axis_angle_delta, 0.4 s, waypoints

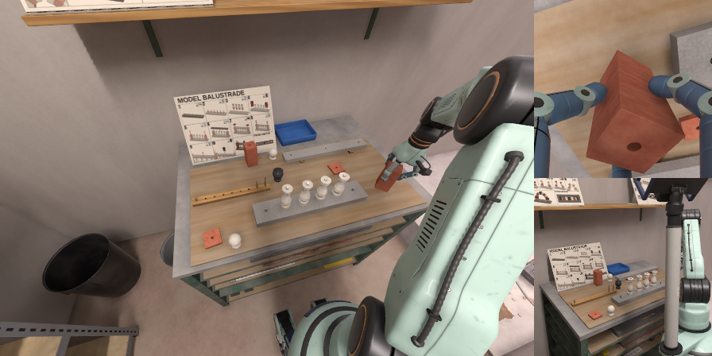R 379 -372 122, 1 3 -100, 70 71 3, 44, tips 0 -25 145, 30 16 146, -28 14 146. Base. Head -14 50. Camera 48 191 646, 62 -16 -77, -24 -97 0

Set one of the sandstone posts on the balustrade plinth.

position: 0.2 1.0 2.0; rotation: 0.09 -0.08 0.99 10.8; gripper: 2.9; thumb: 0.0 0.7 -0.2; index: -2.2 -0.6 -0.8; middle: 2.3 -0.4 -0.9
base: -0.1 0.0 0.0
head: 0.0 0.1
